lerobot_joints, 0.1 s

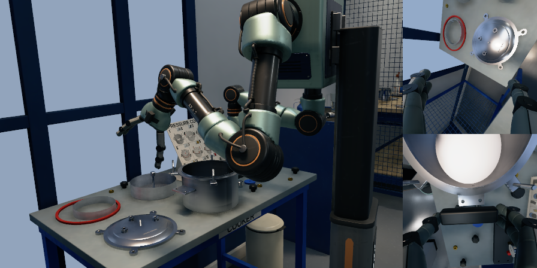R joints -4 4 118 4 -113 19, 377 -246 185, 0 0 -100, 96 -28 0, 90, tips 0 -55 146, 12 52 147, -12 52 147. L joints -12 29 142 19 -90 23, 433 289 319, 58 0 -81, -81 0 -58, 126, tips 0 75 145, 12 -74 147, -12 -74 147. Torso joints 943. Base. Camera -219 1064 556, 49 -85 -20, -87 -49 -4
{"right_j1.pos": -4.4, "right_j2.pos": 3.8, "right_j3.pos": 117.6, "right_j4.pos": 4.3, "right_j5.pos": -113.1, "right_j6.pos": 18.5, "right_grip.pos": 71, "right_thumb_x.pos": 0.0, "right_thumb_y.pos": -55.1, "right_thumb_z.pos": 146.2, "right_index_x.pos": 11.5, "right_index_y.pos": 51.9, "right_index_z.pos": 147.1, "right_middle_x.pos": -11.5, "right_middle_y.pos": 51.9, "right_middle_z.pos": 147.1, "left_j1.pos": -12.1, "left_j2.pos": 29.1, "left_j3.pos": 141.6, "left_j4.pos": 19.0, "left_j5.pos": -90.2, "left_j6.pos": 22.5, "left_grip.pos": 100, "left_thumb_x.pos": 0.0, "left_thumb_y.pos": 75.1, "left_thumb_z.pos": 145.5, "left_index_x.pos": 11.5, "left_index_y.pos": -74.1, "left_index_z.pos": 146.5, "left_middle_x.pos": -11.5, "left_middle_y.pos": -74.1, "left_middle_z.pos": 146.6, "t1.pos": 942.7, "forward.pos": 0.0, "left.pos": 0.0, "turn_left.pos": 0.0}

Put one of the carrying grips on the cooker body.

{"right_j1.pos": -4.3, "right_j2.pos": 5.0, "right_j3.pos": 117.4, "right_j4.pos": 5.8, "right_j5.pos": -112.8, "right_j6.pos": 19.2, "right_grip.pos": 60, "right_thumb_x.pos": 0.0, "right_thumb_y.pos": -29.4, "right_thumb_z.pos": 144.8, "right_index_x.pos": 11.5, "right_index_y.pos": 30.5, "right_index_z.pos": 146.2, "right_middle_x.pos": -11.5, "right_middle_y.pos": 30.5, "right_middle_z.pos": 146.2, "left_j1.pos": -11.5, "left_j2.pos": 26.3, "left_j3.pos": 141.6, "left_j4.pos": 17.2, "left_j5.pos": -91.7, "left_j6.pos": 20.3, "left_grip.pos": 100, "left_thumb_x.pos": 0.0, "left_thumb_y.pos": 75.2, "left_thumb_z.pos": 145.4, "left_index_x.pos": 11.5, "left_index_y.pos": -74.1, "left_index_z.pos": 146.5, "left_middle_x.pos": -11.5, "left_middle_y.pos": -74.1, "left_middle_z.pos": 146.5, "t1.pos": 942.8, "forward.pos": -0.7, "left.pos": 2.3, "turn_left.pos": 0.3}
